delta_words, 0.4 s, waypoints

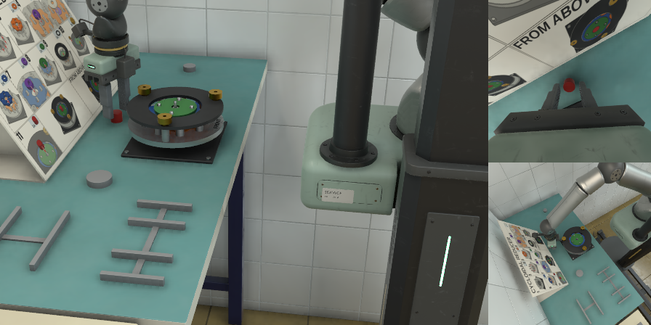R -250 586 1263, 0 100 0, 54 0 84, 37. Camera 614, 0 49 87, 100 -1 0

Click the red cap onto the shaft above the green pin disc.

R left 1 down 8 near 1 tipaway 0 close 37
